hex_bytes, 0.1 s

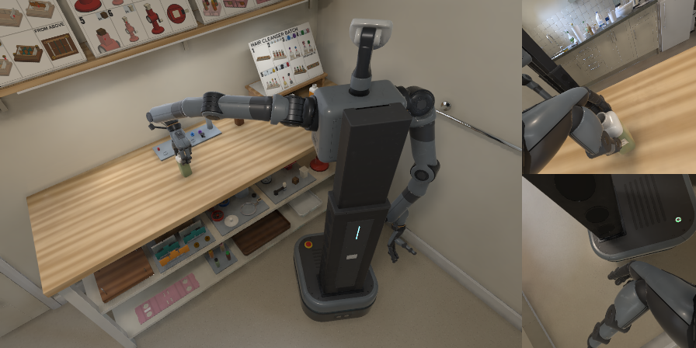R 605 1430 804, 46 46 -76, -54 82 17, 96, tips 17 -13 122, 29 106 123, 6 107 125, -18 107 121. L -442 939 1070, -12 99 -12, -69 0 73, 40, tips 17 -18 124, 26 -75 124, 6 -75 124, -13 -40 62. Base. Camera 1896, -5 70 71, 100 8 0

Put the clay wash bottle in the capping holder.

8008008008008008000008008008008008008008008008008008008008147F378F800800800BB58008008008008008008008008008008007ED800800800
